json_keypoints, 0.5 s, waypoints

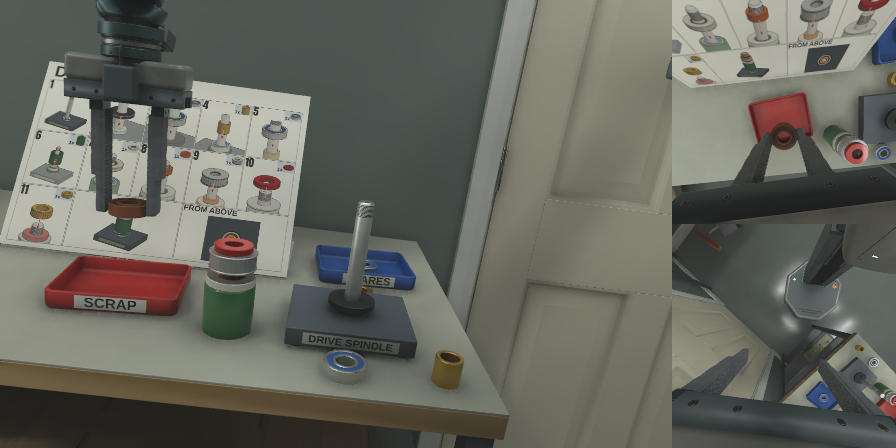R 372 -238 1244, 0 0 -100, 0 100 0, 128. L 710 382 1002, -2 -1 -100, -55 -84 1, 46. Base. Camera 79 562 1173, 76 -60 -26, -59 -80 13
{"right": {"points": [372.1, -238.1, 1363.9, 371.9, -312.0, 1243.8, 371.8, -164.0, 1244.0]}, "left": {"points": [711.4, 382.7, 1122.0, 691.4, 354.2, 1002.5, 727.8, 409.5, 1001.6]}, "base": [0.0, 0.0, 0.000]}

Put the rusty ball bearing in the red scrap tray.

{"right": {"points": [372.0, -238.3, 1364.0, 371.7, -312.1, 1243.9, 371.7, -164.1, 1244.1]}, "left": {"points": [720.0, 393.9, 1057.4, 703.9, 370.4, 937.4, 734.8, 417.3, 937.3]}}
